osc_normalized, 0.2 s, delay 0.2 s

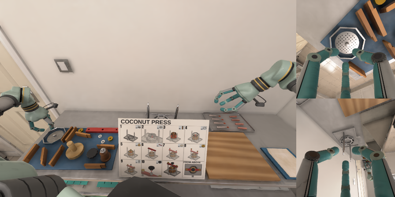R 652 -122 285, -1 56 -83, -87 41 29, 36, tips 0 -26 147, 22 13 147, -22 13 147. L 245 777 104, 0 0 -100, 21 -98 0, 36, tips 0 26 147, 23 -13 147, -23 -13 147. Base. Head 24 36. Camera 105 39 640, 73 33 -59, 41 -91 0

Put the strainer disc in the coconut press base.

[0.000, 0.000, 0.000, 0.000, 0.000, 0.000, 0.49, 0.000, 0.000, 0.000, 0.000, 0.000, 0.000, 0.000, 0.000, 0.000, -0.004, -0.013, -0.089, 0.000, 0.000, 0.000, 0.49, 0.000, 0.000, 0.000, 0.000, 0.000, 0.000, 0.000, 0.000, 0.000, 0.000, 0.000, 0.000, 0.000, 0.000]
